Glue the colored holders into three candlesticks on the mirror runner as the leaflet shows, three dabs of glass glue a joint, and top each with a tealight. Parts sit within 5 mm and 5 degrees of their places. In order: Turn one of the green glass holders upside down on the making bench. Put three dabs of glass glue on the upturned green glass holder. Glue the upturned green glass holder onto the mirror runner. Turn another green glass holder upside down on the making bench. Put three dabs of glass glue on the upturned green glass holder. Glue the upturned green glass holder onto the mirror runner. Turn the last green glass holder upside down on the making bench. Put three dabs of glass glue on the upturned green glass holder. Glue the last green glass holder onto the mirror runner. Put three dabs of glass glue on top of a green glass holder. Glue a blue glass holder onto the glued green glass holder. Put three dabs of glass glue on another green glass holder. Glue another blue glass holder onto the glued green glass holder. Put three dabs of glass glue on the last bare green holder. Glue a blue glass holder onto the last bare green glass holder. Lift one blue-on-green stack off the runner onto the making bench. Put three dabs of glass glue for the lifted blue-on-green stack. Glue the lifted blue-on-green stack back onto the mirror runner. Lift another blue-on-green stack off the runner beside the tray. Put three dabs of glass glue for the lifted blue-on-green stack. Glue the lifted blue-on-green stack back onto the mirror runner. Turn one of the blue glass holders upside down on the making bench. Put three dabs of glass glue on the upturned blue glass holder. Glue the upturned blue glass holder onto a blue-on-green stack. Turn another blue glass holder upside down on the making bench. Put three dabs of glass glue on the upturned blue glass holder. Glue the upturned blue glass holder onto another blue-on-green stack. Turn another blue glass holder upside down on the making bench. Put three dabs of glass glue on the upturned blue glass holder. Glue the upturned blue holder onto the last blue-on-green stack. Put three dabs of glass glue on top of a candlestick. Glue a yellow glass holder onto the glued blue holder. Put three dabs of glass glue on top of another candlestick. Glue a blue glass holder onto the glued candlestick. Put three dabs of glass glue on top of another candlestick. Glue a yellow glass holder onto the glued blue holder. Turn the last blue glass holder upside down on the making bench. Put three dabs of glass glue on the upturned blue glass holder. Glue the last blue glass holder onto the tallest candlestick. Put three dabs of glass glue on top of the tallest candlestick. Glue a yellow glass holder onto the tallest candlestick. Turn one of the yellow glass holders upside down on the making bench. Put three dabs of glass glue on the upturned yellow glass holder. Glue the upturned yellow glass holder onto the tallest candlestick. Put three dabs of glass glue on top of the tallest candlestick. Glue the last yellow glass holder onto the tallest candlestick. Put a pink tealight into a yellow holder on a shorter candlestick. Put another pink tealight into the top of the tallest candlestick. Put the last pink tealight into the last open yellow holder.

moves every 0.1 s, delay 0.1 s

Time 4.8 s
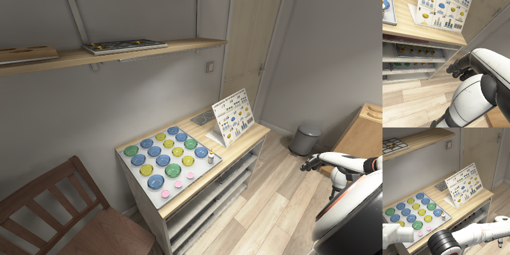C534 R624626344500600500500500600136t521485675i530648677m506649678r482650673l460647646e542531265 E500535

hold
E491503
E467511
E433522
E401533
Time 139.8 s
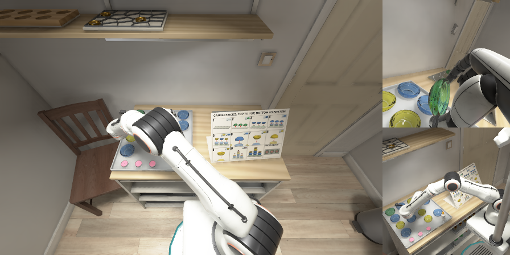C549 R467670413539580545581446525059t521511677i522619678m509564589r486561580l469559572e480575318 E500550

R521498513509512509500
R522498513509512509500
R523498514509512509500
R524498514509512508500
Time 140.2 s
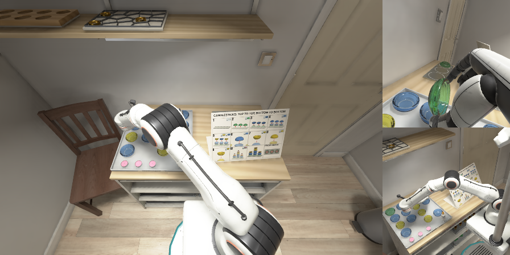C549 R475670420537579548590457503059t521511677i522619678m509564589r486561580l469559572e484576324 E500550

R525500513509512508500
R527500514510513508500
R528502513509513507500
R528502512509512506500
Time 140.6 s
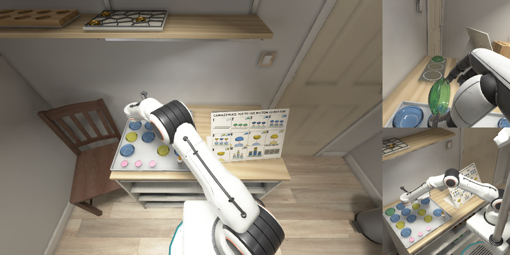C549 R486670427537577553593470479059t521511677i522619678m509564589r486561580l469559572e488578329 E500550

R531502511509513506500
R533502511509514506500
R534505510509514505500
R535507510509514504500
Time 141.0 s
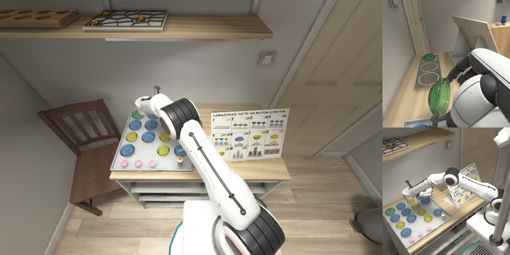C549 R499671432541573555589482458059t521511677i522619678m509564589r486561580l469559572e494581335 E500550

R536508509509514503500
R539510507508515502500
R537511505507514501500
R522507502505508500500
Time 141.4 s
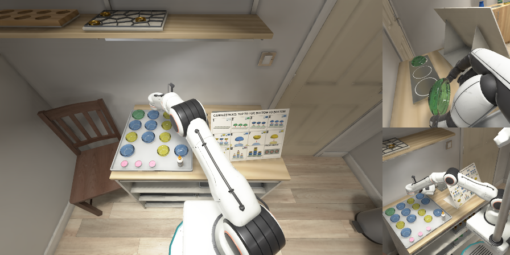C549 R515676437550568554577493437059t521512677i521619678m509564589r486561580l469559572e500587341 E500550

hold
R499497498500500500500
hold
hold
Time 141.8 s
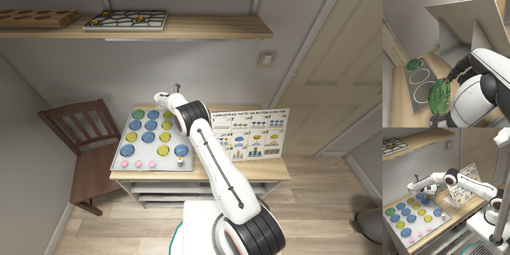C549 R521678437554565553572496431059t521512677i521620678m509564589r486561580l469559572e502590343 E500550

R514509500504505500500
R525519500507509499500
R522522499506508497500
R511517499505504496500
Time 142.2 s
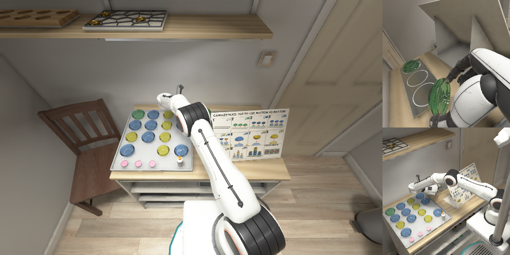C549 R526682438558563552567499426059t521512677i521620678m509564589r486561580l469559572e503595345 E500550

R503513498504501496500
R501512498504500497500
R501508498503500498500
R501504499
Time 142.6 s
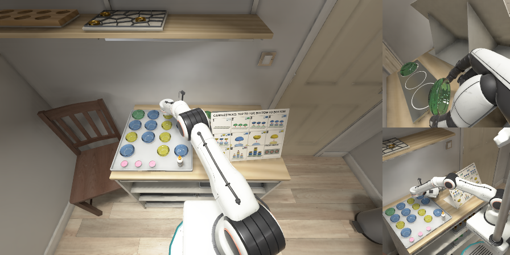C549 R529689437563556553564500423059t521512677i521620678m509564589r486561580l469559572e503603347 E500550

hold
R501499499
hold
hold
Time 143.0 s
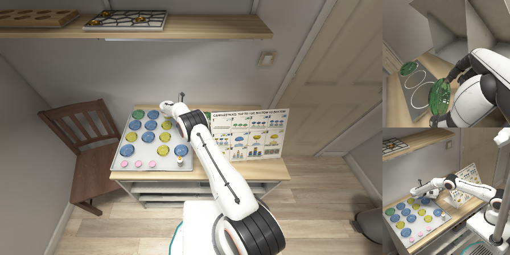C549 R529690437564555554564501423059t521512677i521620678m509564589r486561580l469559572e503604347 E500550

hold
R500500498500500499500
R499501497
R497501496
R497500495
